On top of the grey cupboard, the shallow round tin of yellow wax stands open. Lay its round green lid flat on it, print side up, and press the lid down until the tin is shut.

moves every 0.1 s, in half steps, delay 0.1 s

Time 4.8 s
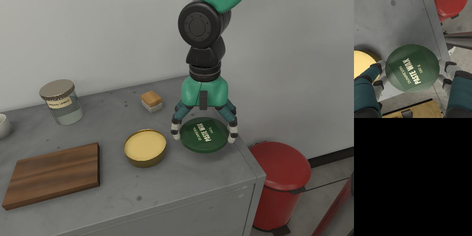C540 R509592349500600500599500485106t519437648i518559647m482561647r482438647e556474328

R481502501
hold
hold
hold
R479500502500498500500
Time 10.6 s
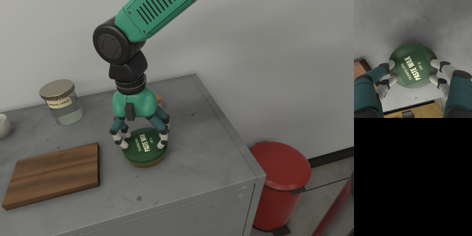C540 R473600352499600500600501492073t519455647i518544646m482544646r482457646e535501330

R502540499i500500501m500500501r500498501
Rm500500502
Ri500500502r500497501
Rr500497502
hold
Ri500500502m500500502
R502546499r500496502
R501550497i500500502
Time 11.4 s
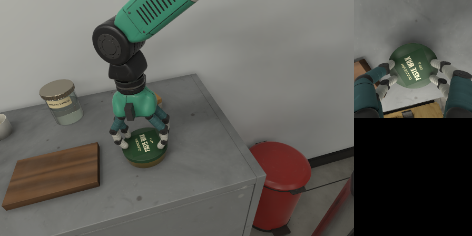C540 R473600352500600500600500492073t519455647i518544646m482544646r482457646e535502330

R501552497m500501502
hold
Rr500495502
hold
Rm500501503
R501546497r500494502
R501534497
R502512499500500500500i500500502m500501502
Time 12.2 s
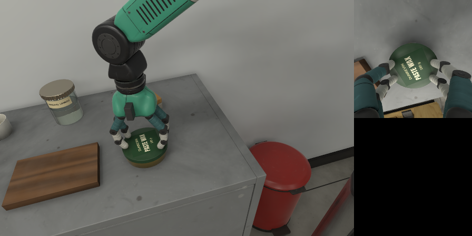C540 R473599352500600500600500493073t519455647i518544647m482544647r482457647e535502330

R504484499r500493501
R509454496i500501501
R515426494i500501499m500501499r500499499
R521422492t500486500i500515498m500514498r500489499
R522430491t500474500i500526498m500526498r500478499
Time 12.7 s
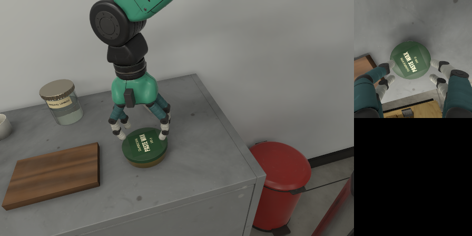C540 R475589351500600500600500492074t519455647i518545648m482545648r482451648e538495329

R523444493t500476500i500527499m500527499r500476499
R521460494
R516478496t500492499
hold
Rt500499500
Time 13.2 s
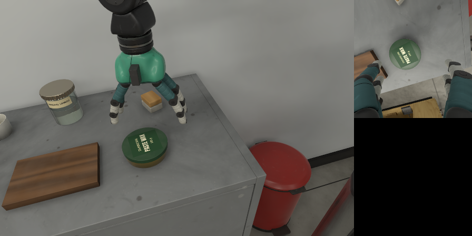C540 R480578350500600500600500493126t519426647i518574647m482574647r482426646e545485326

Rt500501500
R500500500
R500502500t500506500i500494500m500494500r500506500
R494510502t500512500i500488500m500488500r500512500
R486522503t500512500i500489500r500512500
R477542507t500509499i500490499m500490499r500511499
